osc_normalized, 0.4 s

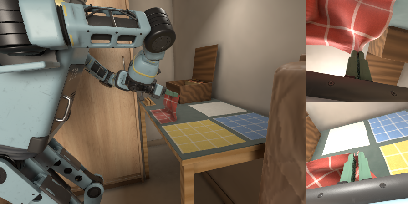R 536 73 905, 93 0 -38, -1 -100 0, 8. L 534 209 903, 93 0 -37, 0 100 0, 2. Base. Camera 245 -676 1073, 22 94 -24, 97 -24 -6

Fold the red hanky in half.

[-0.100, -0.011, -0.133, 0.000, 0.000, 0.000, 0.92, -0.103, 0.003, -0.130, 0.000, 0.000, 0.000, 1.00, 0.000, 0.000, 0.000]
